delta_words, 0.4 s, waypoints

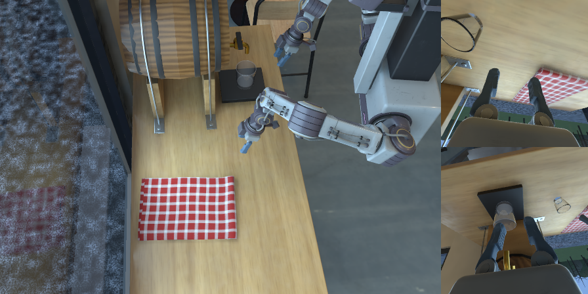R 218 1195 1116, -36 93 -7, 20 0 -98, 31. L 81 1289 811, -32 95 -2, 7 0 -100, 49. Base. Camera 1391, 0 85 52, 100 0 0

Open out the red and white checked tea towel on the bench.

R right 35 up 40 near 58 tipaway 6 ccw 29 tipright 8 open 3 L left 31 down 20 near 93 cw 2 tipright 10 close 5 B500500500
